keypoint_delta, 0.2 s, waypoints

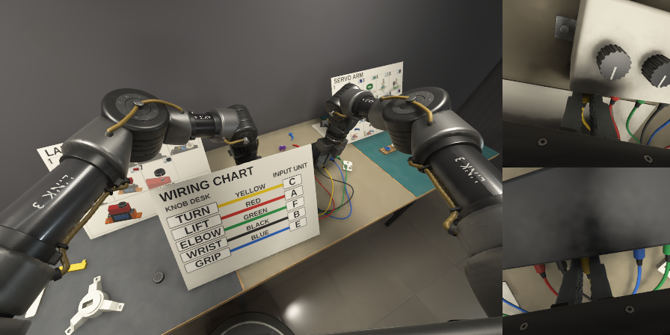R 282 588 558, -11 99 -5, 90 12 42, 10. L 9 586 427, 17 98 -8, 90 -12 42, 10. Base. Camera 630, 0 74 67, 100 0 0

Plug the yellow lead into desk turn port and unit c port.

R497499507510502505491499496 L496500507491502498510499507 B500500500
